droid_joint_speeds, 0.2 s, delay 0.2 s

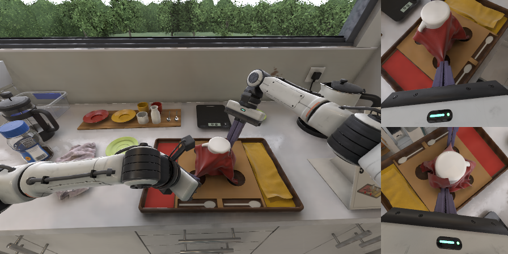R joints 81 23 -76 44 103 -101 -110, 547 -172 52, -31 35 -89, 74 67 0, 2. L joints 67 28 -81 123 48 -75 46, 419 -32 38, 39 -40 -83, -73 -69 0, 2. Torso joints 343. Base. Head -3 39. Camera 153 -5 473, 78 -4 -63, -5 -100 0

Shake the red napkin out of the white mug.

[0.01, 0.02, 0.01, 0.05, 0.01, -0.02, 0.04, 1.00, 0.03, -0.06, 0.02, -0.08, 0.03, -0.01, -0.02, 1.00, 0.000, 0.000, 0.000, 0.00, 0.00, 0.00]
